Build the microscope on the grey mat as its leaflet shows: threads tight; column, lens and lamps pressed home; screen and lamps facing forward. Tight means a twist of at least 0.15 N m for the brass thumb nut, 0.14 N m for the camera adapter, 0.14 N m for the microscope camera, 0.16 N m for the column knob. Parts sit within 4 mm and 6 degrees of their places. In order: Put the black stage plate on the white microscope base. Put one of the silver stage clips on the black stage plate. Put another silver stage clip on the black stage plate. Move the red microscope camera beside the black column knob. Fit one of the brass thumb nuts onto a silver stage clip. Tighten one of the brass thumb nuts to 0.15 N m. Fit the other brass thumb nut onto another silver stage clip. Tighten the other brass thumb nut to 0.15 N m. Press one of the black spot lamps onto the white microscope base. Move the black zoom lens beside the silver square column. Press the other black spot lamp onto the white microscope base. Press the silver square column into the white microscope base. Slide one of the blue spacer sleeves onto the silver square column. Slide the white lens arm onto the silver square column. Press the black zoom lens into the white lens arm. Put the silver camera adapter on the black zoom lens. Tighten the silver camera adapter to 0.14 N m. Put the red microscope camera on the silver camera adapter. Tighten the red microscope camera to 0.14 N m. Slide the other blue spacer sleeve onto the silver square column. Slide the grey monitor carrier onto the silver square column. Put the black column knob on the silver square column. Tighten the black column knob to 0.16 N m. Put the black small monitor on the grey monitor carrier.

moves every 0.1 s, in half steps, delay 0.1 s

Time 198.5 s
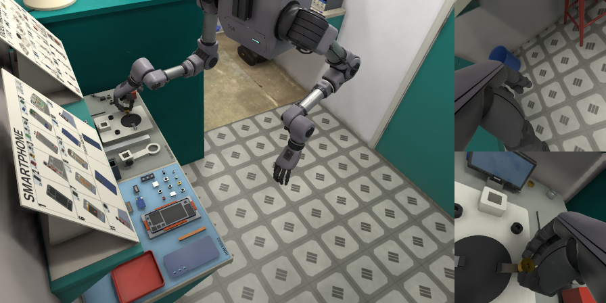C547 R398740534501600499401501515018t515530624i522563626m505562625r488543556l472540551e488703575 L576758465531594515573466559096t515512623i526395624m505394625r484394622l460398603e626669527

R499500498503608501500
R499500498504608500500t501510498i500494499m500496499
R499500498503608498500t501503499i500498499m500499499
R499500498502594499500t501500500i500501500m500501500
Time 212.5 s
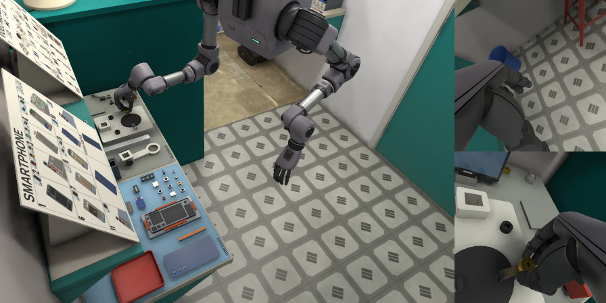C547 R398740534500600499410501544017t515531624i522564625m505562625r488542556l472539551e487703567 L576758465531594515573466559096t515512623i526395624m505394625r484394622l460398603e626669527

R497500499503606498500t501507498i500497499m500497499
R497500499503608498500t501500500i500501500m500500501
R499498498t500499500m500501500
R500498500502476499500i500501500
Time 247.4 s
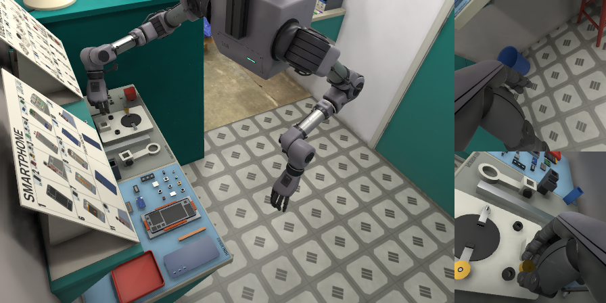C547 R384730519498599512525512404017t515529624i522560625m505562625r488543556l472540551e438668587 L570758434531594515573466559096t515512623i526395624m505394625r484394622l460398603e620669495

R547494478500464496500
R546498480499464494500
R546498480497464495500t501520494m500489495
R547500482495464496500
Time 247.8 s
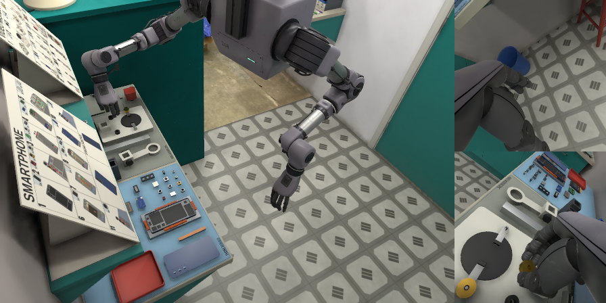C547 R395729515498599510551510414017t515529624i522560625m505562625r488543556l472540551e440673583 L570758434531594515573466559096t515512623i526395624m505394625r484394622l460398603e620669495

R547502482495464496500
R547502482495464496500
R545502481494464497500
R546508483493464495500
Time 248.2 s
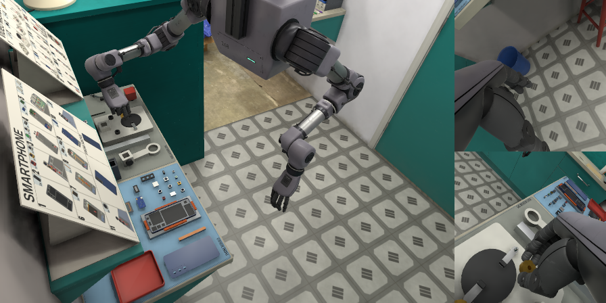C547 R405730511498600505573505431017t514529624i522559625m505562625r488543556l472540551e443679578 L570758434531594515573466559096t515512623i526395624m505394625r484394622l460398603e620669495

R546514483491466496500
R536522486494474497500
R521532493496484498500
R509530495
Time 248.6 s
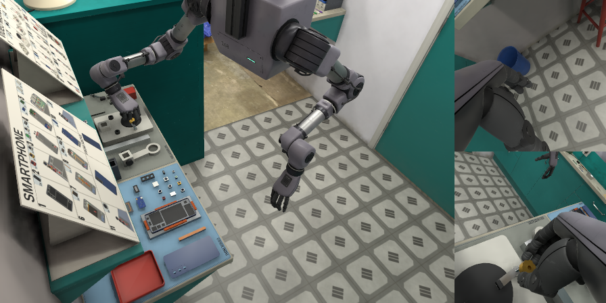C547 R413735508500600499585500447017t514529624i522559625m505562625r488543556l472540551e449686572 L570758434531594515573466559096t515512623i526395624m505394625r484394622l460398603e620669495

R503514498500498500500
hold
hold
R500500500497500499500
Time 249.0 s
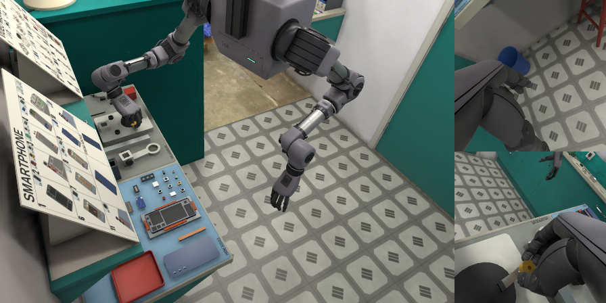C547 R413736507500600499585500448017t514529624i522559625m505562625r488543556l472540551e450687571 L570758434531594515573466559096t515512623i526395624m505394625r484394622l460398603e620669495

R503502501496500500500
hold
R500504500
hold
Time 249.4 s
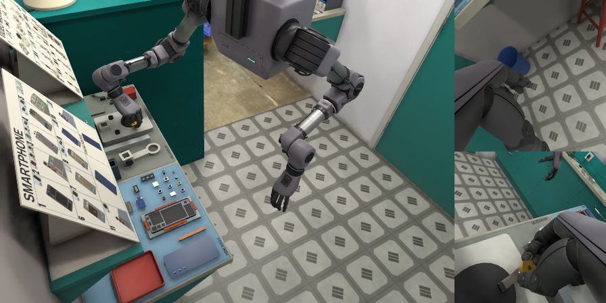C547 R413737507500600497585499448017t514529624i522559625m505562625r488543556l472540551e450687572 L570758434531594515573466559096t515512623i526395624m505394625r484394622l460398603e620669495

R500500500
hold
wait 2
R500502500
R502504499
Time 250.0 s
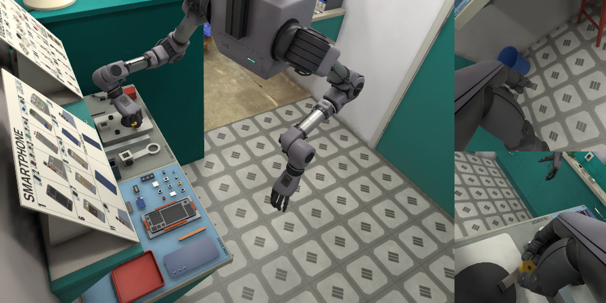C547 R413737507500600497585499448017t514529624i522559625m505562625r488543556l472540551e450687572 L570758434531594515573466559096t515512623i526395624m505394625r484394622l460398603e620669495

R502506499
R502506499
R500506500
R500508500
